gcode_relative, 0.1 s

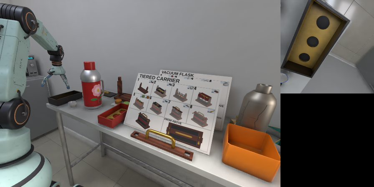R 410 220 974, 2 10 -100, 20 97 10, 142, tips 0 -100 134, 86 50 135, -85 49 135. Base. Camera -311 -600 1238, 91 25 -32, 27 -96 3

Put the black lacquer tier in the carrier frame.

M100 (base) 11.0 -5.4 0.0
